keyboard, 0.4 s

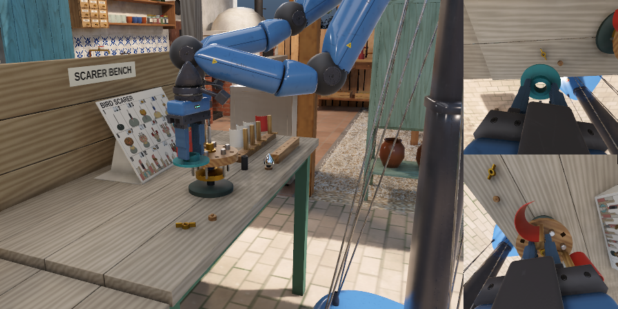R -111 269 1184, -1 100 -2, -78 1 63, 19. L -99 259 941, 0 100 0, 60 0 80, 40. Base. Camera 464, 0 27 96, 100 2 0

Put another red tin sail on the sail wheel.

R> a1 f4 s1 x11 L> x10
